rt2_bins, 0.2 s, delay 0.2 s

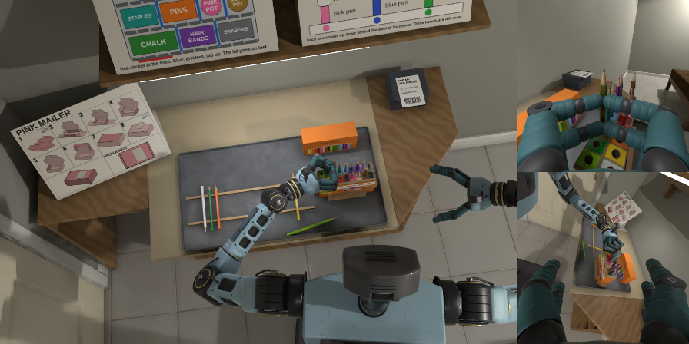R 356 -181 318, 15 88 -45, 87 10 49, 112, tips 19 -66 131, 19 66 131, -19 66 131, -19 -66 131. L 500 80 155, 55 -83 -9, -83 -56 1, 0, tips 19 7 108, 19 -7 108, -19 -5 106, -19 6 107. Base. Camera -169 115 1729, 38 12 -92, 6 -99 -10

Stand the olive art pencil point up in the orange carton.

0 128 128 128 128 128 128 0 128 128 128 128 128 128 128 128 128 128 128 128 128 128 128 128 128 128 255 128 129 129 128 126 129 128 127 129 128 129 129 128 128 128
